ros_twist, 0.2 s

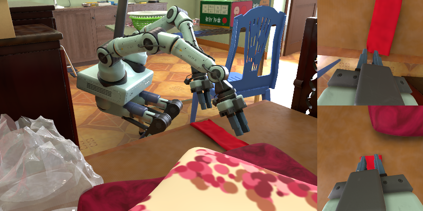R 611 -415 89, 49 -27 -83, -53 -85 -4, 26. L 432 -202 74, 32 -27 -91, -64 -76 0, 20. Camera 680 -1348 574, -36 85 -39, 93 38 -3

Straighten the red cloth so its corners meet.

right_twist: {linear: {x: 0.110, y: 0.072, z: -0.129}, angular: {x: -0.26, y: -0.23, z: 0.07}}
right_gripper: {position: 0.026}
left_twist: {linear: {x: 0.060, y: -0.028, z: -0.094}, angular: {x: 0.02, y: 0.04, z: 0.00}}
left_gripper: {position: 0.020}
